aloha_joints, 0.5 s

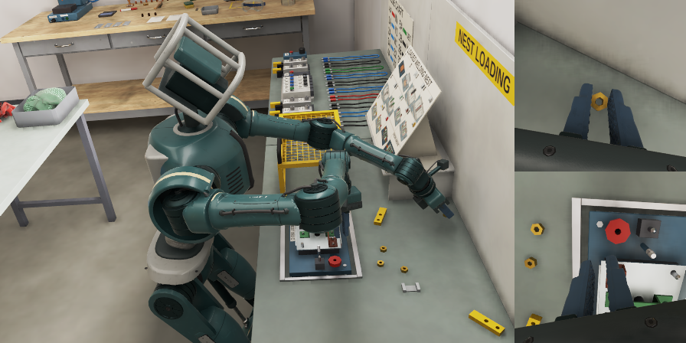R joints 101 17 -105 105 -86 82 -23, 395 -33 107, 4 -11 -99, -94 -34 0, 14. L joints 74 11 -81 53 40 -68 67, 704 123 54, 58 18 -80, 30 -95 0, 19. Torso joints 378. Base. Camera 381 -1114 986, -15 84 -52, 99 11 -11
[1.288, 0.188, -1.405, 0.916, 0.693, -1.181, 1.169, 0.17, 1.761, 0.292, -1.834, 1.837, -1.493, 1.433, -0.403, 0.13, 0.378, 0.000, 0.000, 0.000]

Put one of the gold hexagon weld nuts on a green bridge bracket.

[1.278, 0.485, -1.391, 1.556, 0.693, -1.440, 1.337, 0.00, 1.743, 0.412, -1.843, 1.787, -1.542, 1.403, -0.899, 0.18, 0.377, 0.000, 0.000, 0.000]
